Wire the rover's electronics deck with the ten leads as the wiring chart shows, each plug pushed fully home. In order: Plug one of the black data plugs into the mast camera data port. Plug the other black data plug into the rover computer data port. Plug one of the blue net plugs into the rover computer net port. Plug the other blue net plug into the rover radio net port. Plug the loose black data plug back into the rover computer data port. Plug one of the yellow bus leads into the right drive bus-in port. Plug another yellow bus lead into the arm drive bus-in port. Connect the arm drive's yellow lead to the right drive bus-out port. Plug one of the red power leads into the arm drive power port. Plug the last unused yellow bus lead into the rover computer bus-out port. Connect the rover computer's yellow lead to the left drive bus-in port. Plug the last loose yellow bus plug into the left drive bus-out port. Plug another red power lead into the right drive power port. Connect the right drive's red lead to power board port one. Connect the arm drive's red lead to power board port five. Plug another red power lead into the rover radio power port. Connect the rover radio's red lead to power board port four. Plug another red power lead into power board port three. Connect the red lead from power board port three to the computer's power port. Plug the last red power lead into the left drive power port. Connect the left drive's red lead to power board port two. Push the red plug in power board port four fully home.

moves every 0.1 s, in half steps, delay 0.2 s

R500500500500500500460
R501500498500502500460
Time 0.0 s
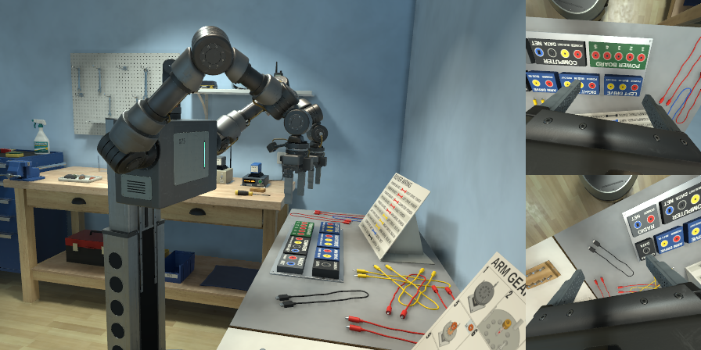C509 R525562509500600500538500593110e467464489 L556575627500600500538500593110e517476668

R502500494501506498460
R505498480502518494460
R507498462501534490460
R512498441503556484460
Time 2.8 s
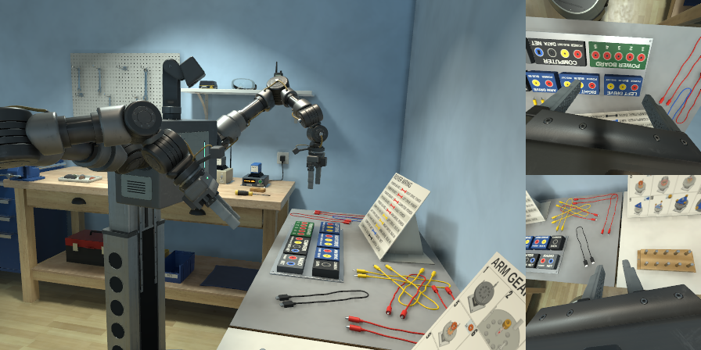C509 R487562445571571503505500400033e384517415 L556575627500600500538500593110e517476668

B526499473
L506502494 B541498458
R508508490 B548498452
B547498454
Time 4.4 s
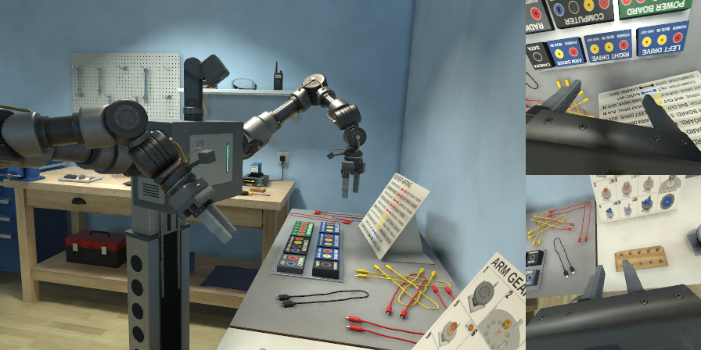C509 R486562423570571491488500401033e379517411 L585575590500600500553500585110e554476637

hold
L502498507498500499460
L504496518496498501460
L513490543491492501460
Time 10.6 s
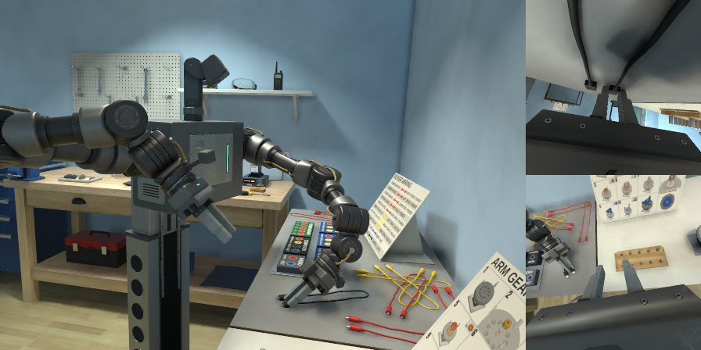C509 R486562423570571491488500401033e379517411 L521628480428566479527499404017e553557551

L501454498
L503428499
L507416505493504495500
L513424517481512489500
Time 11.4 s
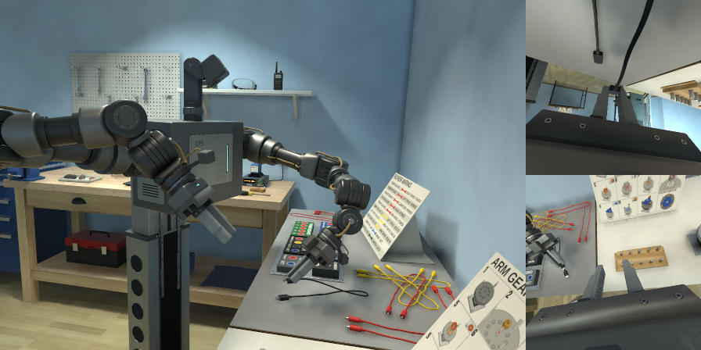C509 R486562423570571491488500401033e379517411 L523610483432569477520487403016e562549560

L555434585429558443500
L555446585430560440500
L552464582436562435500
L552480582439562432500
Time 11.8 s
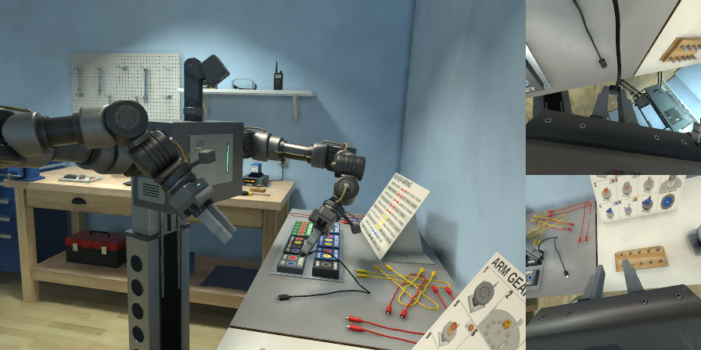C509 R486562423570571491488500401033e379517411 L535595499449577462471443423016e575536591

L552498582442564429500
L554516582447562426500
L554530582452560424500
L553538578458558426500
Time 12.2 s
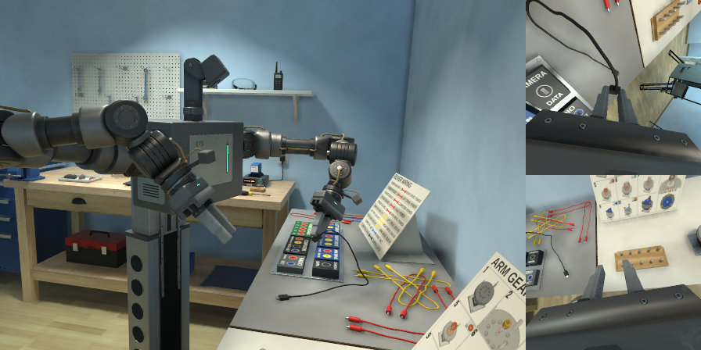C509 R486562423570571491488500401033e379517411 L543591513464579450426443464016e577534609

L545550566466550433500
L531570551474538446500
L518580534485524465500e481546548
L511576517491512482500e487540525
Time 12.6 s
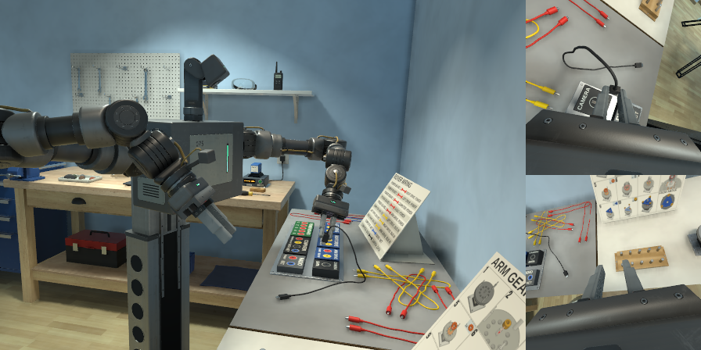C509 R486562423570571491488500401033e379517411 L553598528480576438402482508016e574538632

L507556505496504492500
L500532500
L499512497
hold
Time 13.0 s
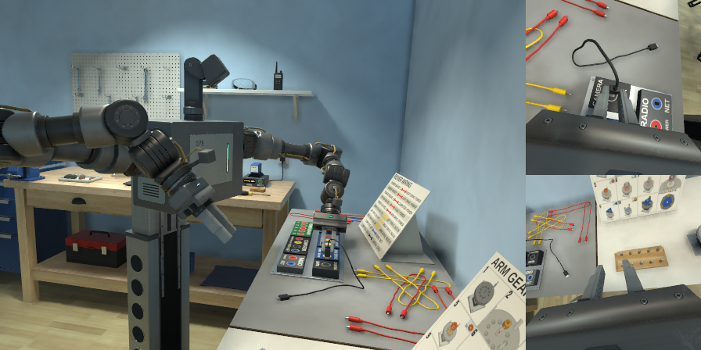C509 R486562423570571491488500401033e379517411 L556612532486574434402499520016e571546638

hold
hold
L499500502501502498500
L499502504
L499506504
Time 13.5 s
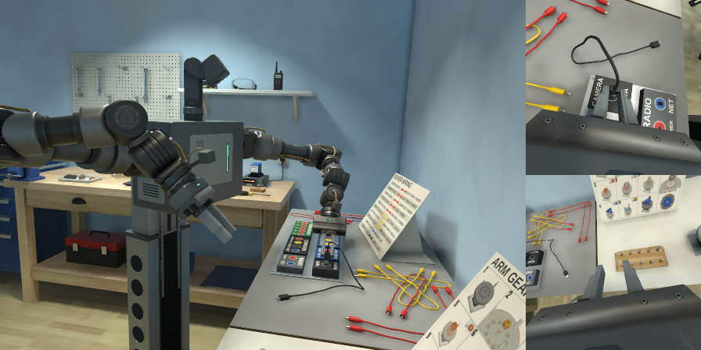C509 R486562423570571491488500401033e379517411 L556614532486574434402499520016e571547638

L499510504
L499512502
L500512500
L500512500
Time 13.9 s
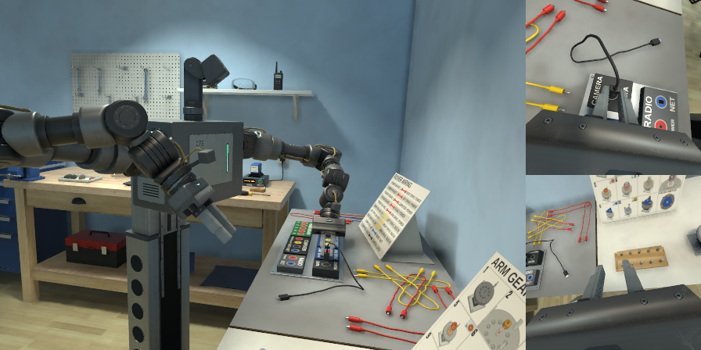C509 R486562423570571491488500401033e379517411 L555615532486574435402500521016e571548638

L501514503
L501516504
L501520504
L501522504
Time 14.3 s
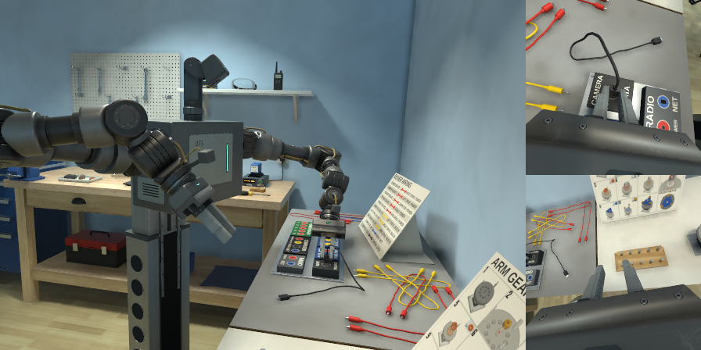C509 R486562423570571491488500401033e379517411 L555617532486574434402500521016e570549638

L501524504
L501522504
L501524504
hold
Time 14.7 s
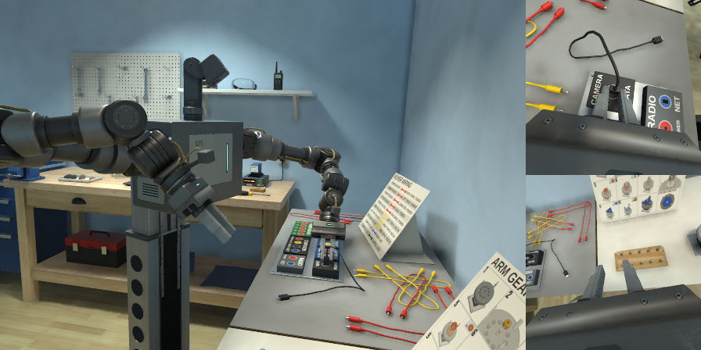C509 R486562423570571491488500401033e379517411 L555618532486573433402500521016e570550639

L501502503502500501500
hold
hold
L501502503503500499500
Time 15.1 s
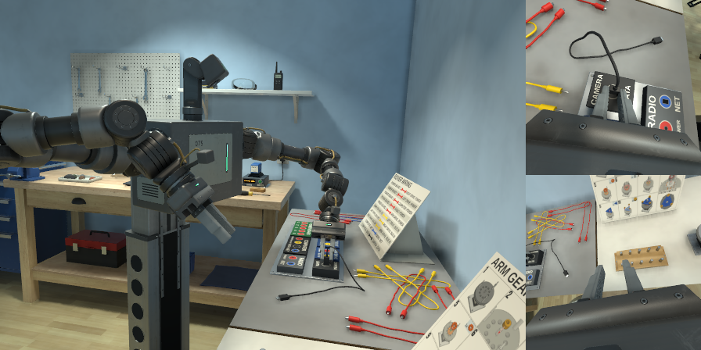C509 R486562423570571491488500401033e379517411 L555618532486573433402500521016e570551639

hold
hold
L502502505504500499515
hold
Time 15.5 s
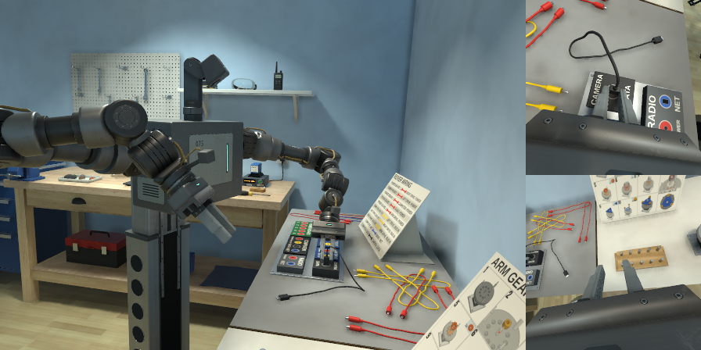C509 R486562423570571491488500401033e379517411 L555618532486573433402500521016e570550639

hold
hold
hold
hold
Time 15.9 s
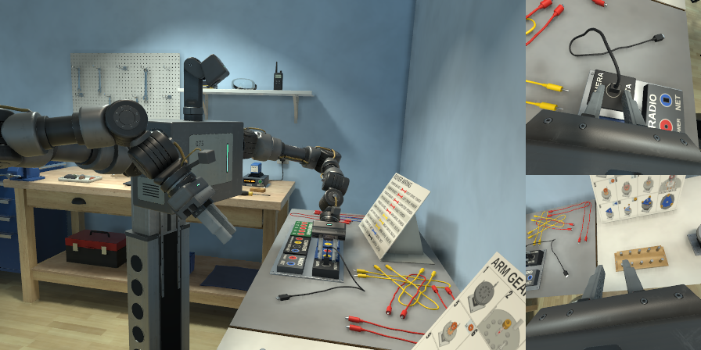C509 R486562423570571491488500401033e379517411 L556618533486574435402500521031e570550638

L499496502
L499488510
L504474525
L509452541
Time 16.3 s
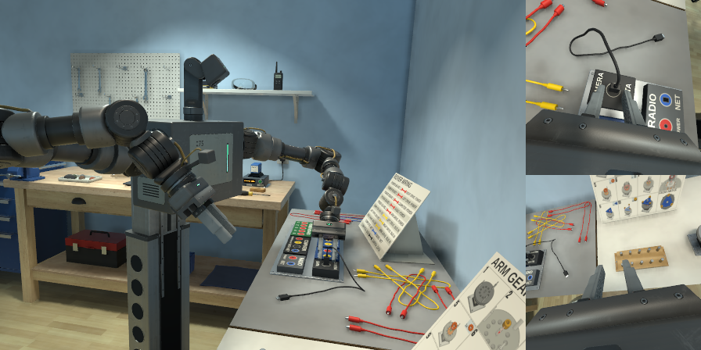C509 R486562423570571491488500401033e379517411 L556617534486575435402500521031e570549639

L516438552
L515434554
L511438542
L503434522
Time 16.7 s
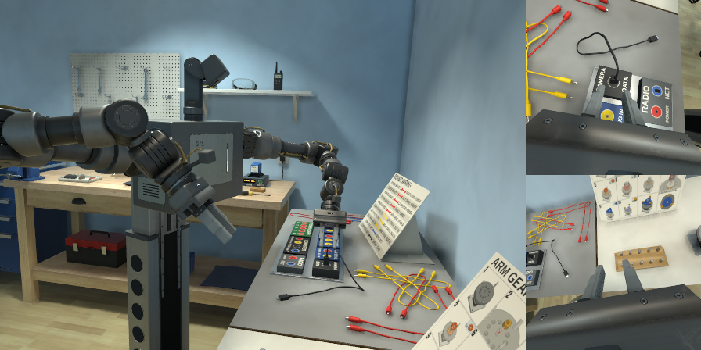C509 R486562423570571491488500401033e379517411 L558609541487575435402500521031e568544646

L497434508
L496442499
L498460499
hold
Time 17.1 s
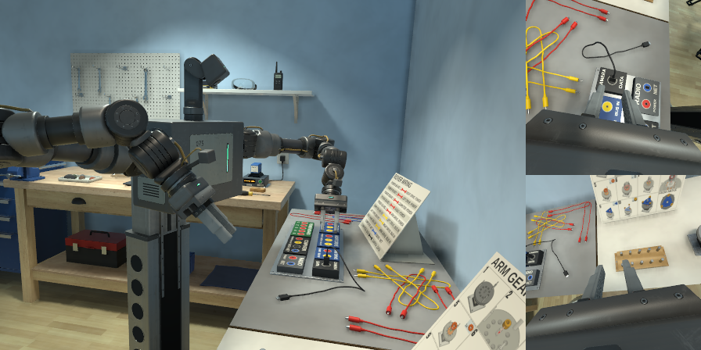C509 R486562423570571491488500401033e379517411 L558596545486574435402500521031e566538652

hold
L499500502
hold
B499500500
B492500500
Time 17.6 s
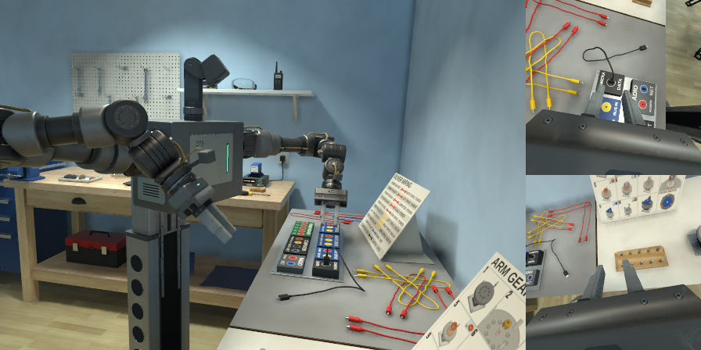C509 R486562423570571491488500401033e379517411 L558592545486575435402500521031e566535652

B479500500
B468500503
B468500507
B480499507
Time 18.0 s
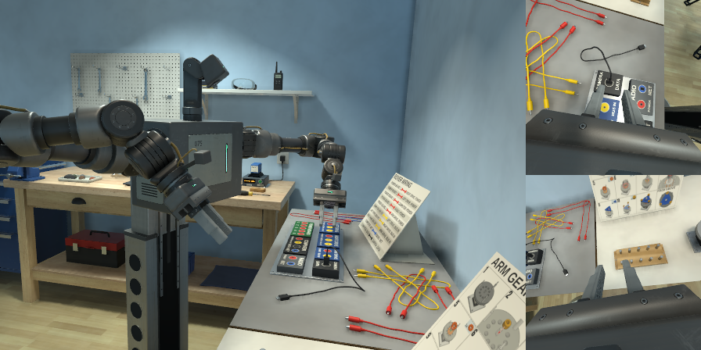C509 R482563423569571490486500401033e374517414 L556593545485575435402500522031e564535653

hold
hold
hold
hold
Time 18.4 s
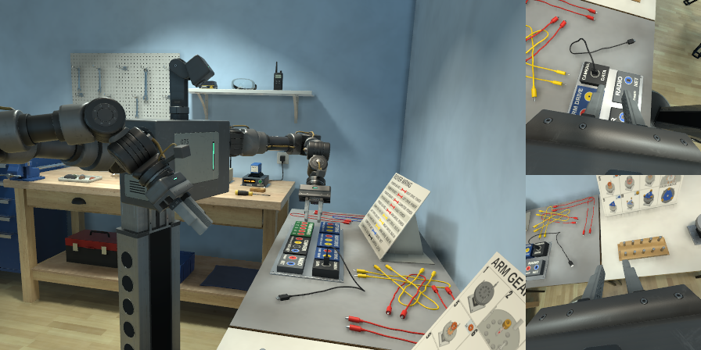C509 R474561431571570491488499401033e368517418 L546591554487574434402501520031e555535660

hold
hold
hold
hold
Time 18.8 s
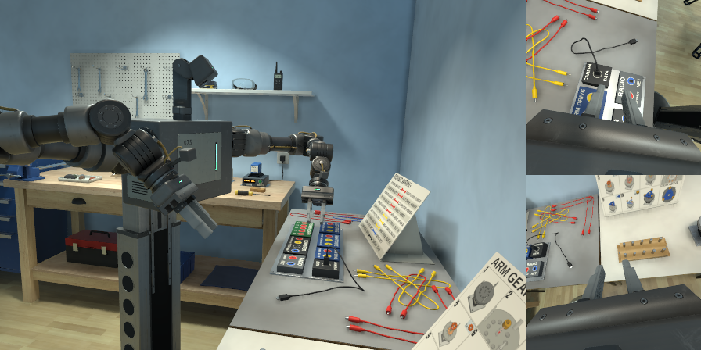C509 R475562430570571491488500401033e369517418 L547592552486575435402500521031e555535659

hold
hold
hold
L499498497501498503503 B500500500
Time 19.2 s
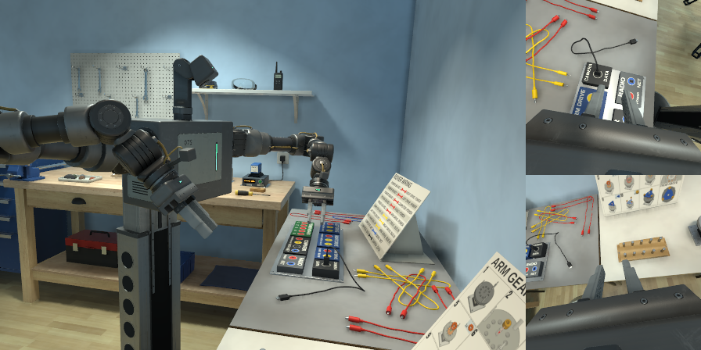C509 R475562429570571491488500401033e368517418 L548592552486575435402500521031e556535659

L499496491504494508500
L491488478508486520500
L482480462514476532500
L472470441521464550500
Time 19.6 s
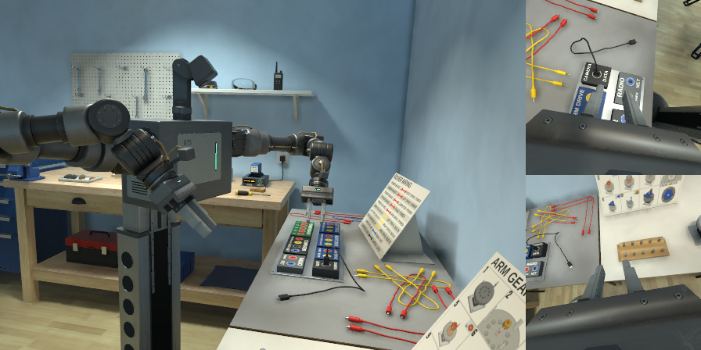C509 R475562430570571491487500401033e368517418 L547592552486575435402498519034e556535658

L467464425529454563500
L460466414537446570500
L455474410543442572500
L456480408547440572500e522484370
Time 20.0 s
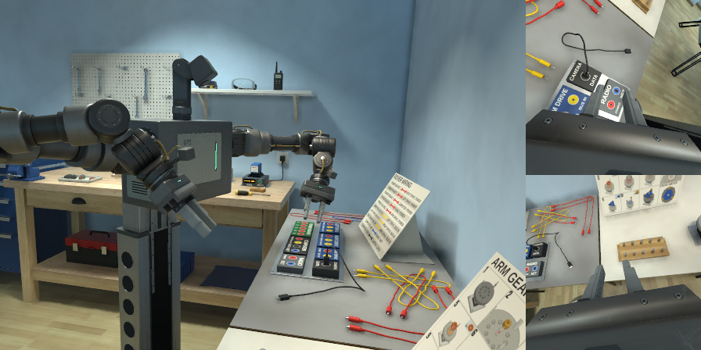C509 R475562430570571491487499401033e368517418 L542586540474577442408463491034e563531639

L458486409550440568500
L457502411553440565500
L456520413556442564500
L458538413559442561500
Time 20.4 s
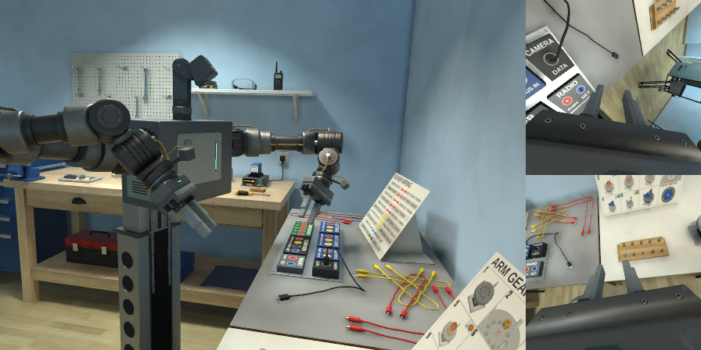C509 R475562430570571491487499401033e368517418 L535583525460578452439438451034e566529620

L459550416562442558500
L461560417564444554500
L462566415564448552500
L468570423559456544500
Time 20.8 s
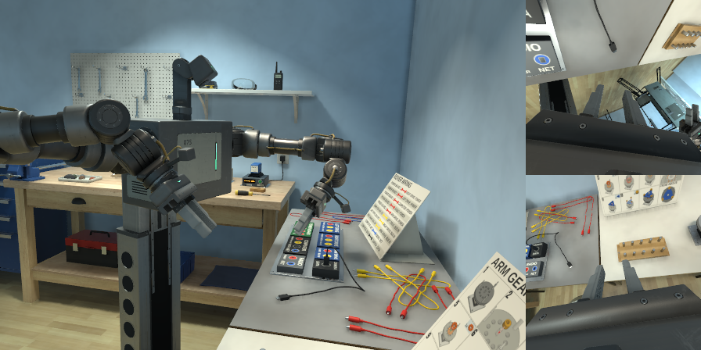C509 R475562429570571491487500401033e368517418 L527589508445575463489450414034e564535596

L473570438549464534500
L482570460535476521500
L492568480519486511500
L498550493507494505500
